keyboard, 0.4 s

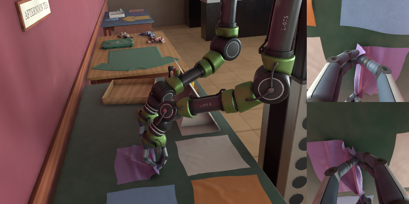R -60 692 1074, 2 100 0, 99 -2 11, 0, tips 0 -7 145, 12 3 147, -12 4 146. L -36 692 902, 2 100 0, -99 2 -12, 0, tips 0 8 145, 12 -5 146, -12 -2 147. Base. Camera 743, -3 42 90, 100 7 0

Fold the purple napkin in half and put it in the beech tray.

R> a3 r7 L> a3 r7 s1
